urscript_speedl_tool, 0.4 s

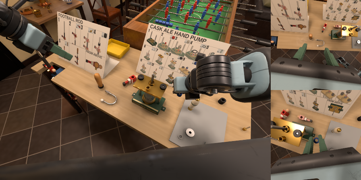R 183 396 281, 1 91 42, 100 -1 0, 18. L -250 256 346, 32 87 39, 77 0 -63, 60. Base. Camera 581, 0 81 59, 100 0 0

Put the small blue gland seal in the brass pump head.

speedl(in_tool([0.152, -0.143, -0.086, 0.21, 0.02, -0.42]), a=5) # right
rq_move(231) # right
speedl(in_tool([0.000, 0.000, 0.000, 0.00, 0.00, 0.00]), a=5) # left
rq_move(117) # left
set_base([0.000, 0.000, 0.000])
